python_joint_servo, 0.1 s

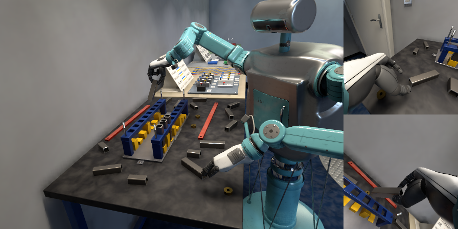R joints 148 47 -125 116 -115 99 -82, 535 -348 236, 11 -34 -93, 71 -63 32, 9, tips 16 30 124, 18 64 125, 7 45 63. L joints 82 65 -85 126 -144 46 -72, 527 167 55, 16 -62 -77, -97 -25 0, 28, tips 15 -17 124, 16 -76 126, 6 -43 74. Torso joints 229. Base. Camera 818 674 502, -30 -87 -39, -93 36 -8
right.servo_j([2.579, 0.814, -2.186, 2.029, -2.010, 1.726, -1.437])
right.gripper.move(0.009)
right.move_thumb(0.016, 0.030, 0.124)
right.move_index(0.018, 0.064, 0.125)
right.move_middle(0.007, 0.045, 0.063)
left.servo_j([1.428, 1.138, -1.480, 2.205, -2.507, 0.802, -1.257])
left.gripper.move(0.028)
left.move_thumb(0.015, -0.017, 0.124)
left.move_index(0.016, -0.076, 0.126)
left.move_middle(0.006, -0.043, 0.074)
torso.move(0.229)
base.move(0.000, 0.000, 0.000)

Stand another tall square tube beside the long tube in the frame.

right.servo_j([2.547, 0.798, -2.205, 2.045, -2.040, 1.740, -1.392])
right.gripper.move(0.000)
right.move_thumb(0.020, 0.058, 0.113)
right.move_index(0.020, 0.037, 0.113)
left.servo_j([1.427, 1.137, -1.480, 2.203, -2.506, 0.801, -1.258])
left.move_index(0.015, -0.077, 0.126)
left.move_middle(0.006, -0.044, 0.073)
